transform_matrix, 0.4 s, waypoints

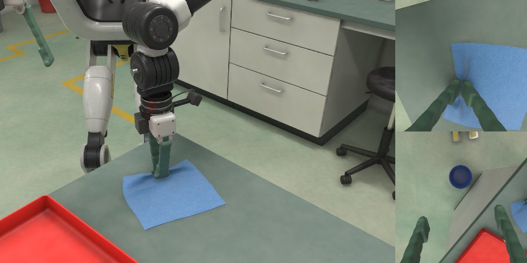R 557 -122 1065, 0 0 -100, 0 100 0, 124. L 644 174 833, 0 0 -100, 93 38 0, 2. Camera 1388 230 1408, -84 3 -54, 3 100 0
right matrix: -1.000 -0.001 0.001 0.557 -0.001 1.000 0.000 -0.122 -0.001 0.000 -1.000 1.065; gripper: 0.124
left matrix: -0.380 0.925 0.005 0.644 0.925 0.380 -0.001 0.174 -0.003 0.004 -1.000 0.833; gripper: 0.002

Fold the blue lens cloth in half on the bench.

right matrix: -1.000 0.000 0.001 0.557 0.000 1.000 0.000 -0.123 -0.001 0.000 -1.000 1.065
left matrix: -0.382 0.924 0.001 0.649 0.924 0.382 -0.008 0.176 -0.008 -0.002 -1.000 0.847; gripper: 0.003
